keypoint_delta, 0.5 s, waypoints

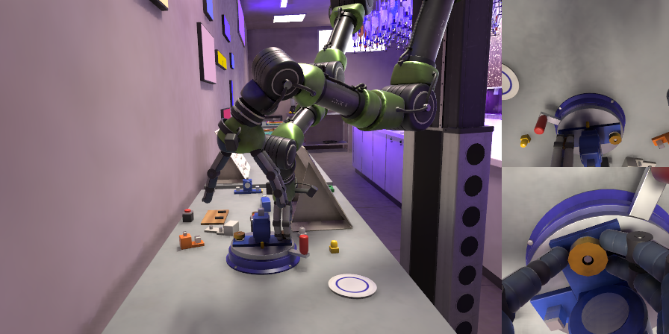R 77 345 926, 1 100 1, -28 1 -96, 25, tips 0 -21 144, 12 19 145, -12 22 146. L -21 182 683, 0 100 0, -96 0 28, 126, tips 0 75 145, 12 -74 147, -12 -74 147. Base. Camera 415, -1 18 98, 100 4 0

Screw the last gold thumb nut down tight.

R497498501490502494506500500t500501500i500500500m500500500 L500500500500500500500500500 B500500500
